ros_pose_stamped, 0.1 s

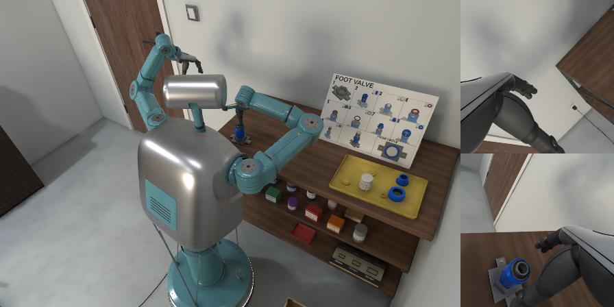R 434 72 123, -3 5 -100, 73 68 2, 95, tips 15 -9 124, 24 100 126, 7 102 126. L 439 369 261, 0 0 -100, -100 0 0, 96, tips 15 12 123, 21 -106 124, 4 -106 125. Base. Camera -436 -739 999, 51 54 -67, 66 -75 -10
right_pose: {position: {x: 0.4344, y: 0.0724, z: 0.1227}, orientation: {x: -0.397, y: -0.917, z: -0.019, w: 0.023}}
right_gripper: {position: 0.0949}
right_thumb: {thumb_x: 0.0154, thumb_y: -0.0085, thumb_z: 0.1240}
right_index: {index_x: 0.0240, index_y: 0.1004, index_z: 0.1260}
right_middle: {middle_x: 0.0065, middle_y: 0.1024, middle_z: 0.1255}
left_pose: {position: {x: 0.4395, y: 0.3689, z: 0.2613}, orientation: {x: 0.707, y: -0.707, z: 0.001, w: 0.000}}
left_gripper: {position: 0.0960}
left_thumb: {thumb_x: 0.0151, thumb_y: 0.0120, thumb_z: 0.1231}
left_index: {index_x: 0.0212, index_y: -0.1056, index_z: 0.1242}
left_middle: {middle_x: 0.0041, middle_y: -0.1062, middle_z: 0.1253}
base: {forward: 0.0000, left: 0.0000, turn_left: 0.000}

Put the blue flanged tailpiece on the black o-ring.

right_pose: {position: {x: 0.4447, y: 0.0273, z: 0.1195}, orientation: {x: -0.416, y: -0.909, z: -0.019, w: 0.023}}
right_gripper: {position: 0.0751}
right_thumb: {thumb_x: 0.0154, thumb_y: 0.0041, thumb_z: 0.1244}
right_index: {index_x: 0.0241, index_y: 0.0921, index_z: 0.1252}
right_middle: {middle_x: 0.0065, middle_y: 0.0907, middle_z: 0.1255}
left_pose: {position: {x: 0.4395, y: 0.3683, z: 0.2614}, orientation: {x: 0.707, y: -0.707, z: 0.000, w: 0.000}}
